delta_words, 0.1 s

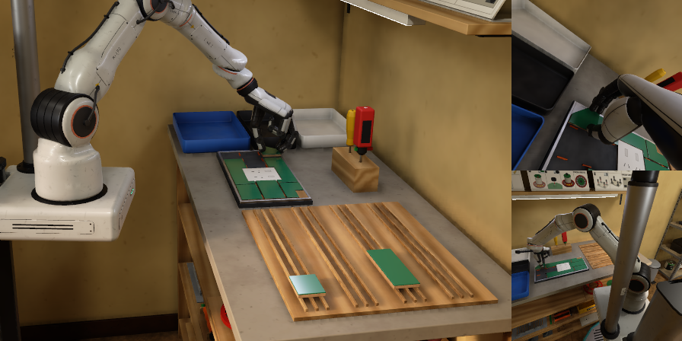R 69 676 2108, 1 100 0, 100 -1 10, 33, tips 19 37 177, 34 88 178, 10 94 178, -14 60 80, -31 59 73. Base. Camera 726, 1 34 94, 100 -3 0

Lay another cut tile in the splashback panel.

R down 3 away 1 close 15t504521495i498491498m499490496r500500500l501499501 B500500500
